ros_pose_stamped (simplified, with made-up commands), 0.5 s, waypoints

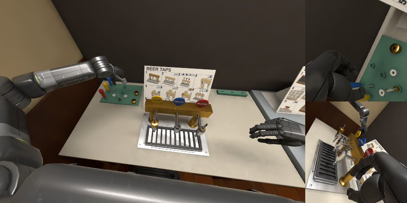R 252 -387 222, 14 38 -91, 31 86 40, 26, tips 15 26 124, 24 67 126, 7 68 126, -10 40 66, -21 39 60. L 541 294 184, 11 37 -92, -95 31 1, 16, tips 15 -25 124, 15 -68 125, 7 -43 74, -10 -40 66, -21 -39 59. Base. Head 7 52. Camera 75 8 627, 60 7 -80, 12 -99 0
right_pose: {position: {x: 0.2515, y: -0.3865, z: 0.2218}, orientation: {x: 0.171, y: 0.963, z: 0.204, w: 0.035}}
right_gripper: {position: 0.0263}
right_thumb: {thumb_x: 0.0151, thumb_y: 0.0261, thumb_z: 0.1242}
right_index: {index_x: 0.0237, index_y: 0.0670, index_z: 0.1256}
right_middle: {middle_x: 0.0066, middle_y: 0.0677, middle_z: 0.1256}
right_ring: {ring_x: -0.0103, ring_y: 0.0402, ring_z: 0.0657}
right_little: {little_x: -0.0211, little_y: 0.0390, little_z: 0.0596}
left_pose: {position: {x: 0.5405, y: 0.2943, z: 0.1843}, orientation: {x: -0.575, y: 0.794, z: 0.122, w: 0.157}}
left_gripper: {position: 0.0156}
left_thumb: {thumb_x: 0.0154, thumb_y: -0.0253, thumb_z: 0.1242}
left_index: {index_x: 0.0153, index_y: -0.0685, index_z: 0.1252}
left_middle: {middle_x: 0.0067, middle_y: -0.0432, middle_z: 0.0740}
left_ring: {ring_x: -0.0102, ring_y: -0.0398, ring_z: 0.0661}
left_little: {little_x: -0.0213, little_y: -0.0391, little_z: 0.0594}
base: {forward: 0.0000, left: 0.0000, turn_left: 0.000}
head: {pan: 0.119, tilt: 0.902}

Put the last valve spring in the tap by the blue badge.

right_pose: {position: {x: 0.2519, y: -0.3865, z: 0.2217}, orientation: {x: 0.171, y: 0.963, z: 0.204, w: 0.035}}
right_gripper: {position: 0.0264}
right_thumb: {thumb_x: 0.0150, thumb_y: 0.0253, thumb_z: 0.1242}
right_index: {index_x: 0.0237, index_y: 0.0664, index_z: 0.1256}
right_middle: {middle_x: 0.0066, middle_y: 0.0678, middle_z: 0.1256}
right_ring: {ring_x: -0.0103, ring_y: 0.0401, ring_z: 0.0656}
right_little: {little_x: -0.0209, little_y: 0.0389, little_z: 0.0596}
left_pose: {position: {x: 0.6151, y: 0.3864, z: 0.0615}, orientation: {x: -0.648, y: 0.709, z: 0.186, w: 0.205}}
left_gripper: {position: 0.0154}
left_thumb: {thumb_x: 0.0155, thumb_y: -0.0251, thumb_z: 0.1242}
left_index: {index_x: 0.0153, index_y: -0.0683, index_z: 0.1251}
left_middle: {middle_x: 0.0066, middle_y: -0.0434, middle_z: 0.0734}
left_ring: {ring_x: -0.0103, ring_y: -0.0397, ring_z: 0.0661}
left_little: {little_x: -0.0212, little_y: -0.0392, little_z: 0.0593}
head: {pan: 0.116, tilt: 0.902}
